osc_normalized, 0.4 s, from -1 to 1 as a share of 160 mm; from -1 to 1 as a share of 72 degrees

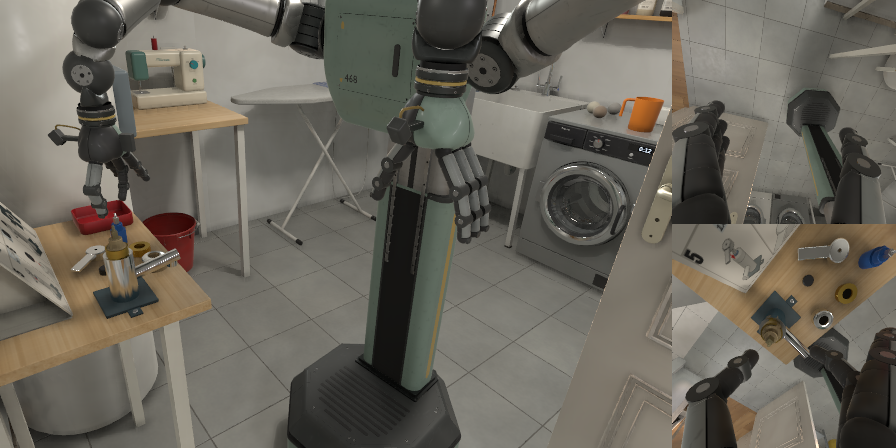R 606 -225 208, 0 0 -100, -76 -65 0, 59, tips 0 -39 145, 23 100 131, 0 38 147, -23 103 129. L 422 333 331, 0 0 -100, 0 -100 0, 126, tips 0 76 145, 23 -74 147, 0 -74 147, -23 -74 147. Base. Camera 913 622 573, -67 -60 -44, -68 73 5

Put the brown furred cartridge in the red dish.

[0.081, 0.106, -0.303, -0.002, 0.002, 0.011, 0.06, 0.000, 0.000, 0.000, 0.000, 0.000, 0.000, 0.000, 0.000, 0.000, 0.000, 0.000, 0.000, 0.001, 0.001, -0.001, 0.000, 0.000, 0.000, -1.00, 0.000, 0.000, 0.000, 0.000, 0.000, 0.000, 0.000, 0.000, 0.000, 0.000, 0.000, 0.000, 0.000, 0.000, 0.000]
